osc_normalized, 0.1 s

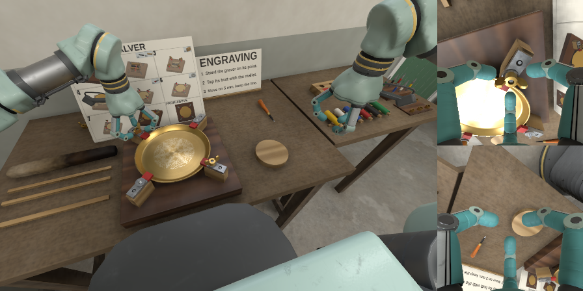R 350 -421 963, 0 0 -100, -6 100 0, 36, tips 0 -26 132, 23 13 133, -22 13 132. L 554 94 898, 0 0 -100, 96 26 0, 45, tips 0 33 136, 25 -14 133, -25 -14 133. Base. Head -17 49. Camera 100 -25 1287, 63 -19 -76, -30 -95 0

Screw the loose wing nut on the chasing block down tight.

[0.000, 0.000, 0.000, 0.000, 0.000, 0.000, 0.49, 0.000, 0.000, 0.000, 0.000, 0.000, 0.000, 0.000, 0.000, 0.000, 0.000, 0.000, 0.000, 0.000, 0.000, 0.000, 0.44, 0.000, 0.000, 0.000, -0.011, 0.005, -0.002, 0.010, 0.006, -0.002, 0.000, 0.000, 0.000, 0.000, 0.000]
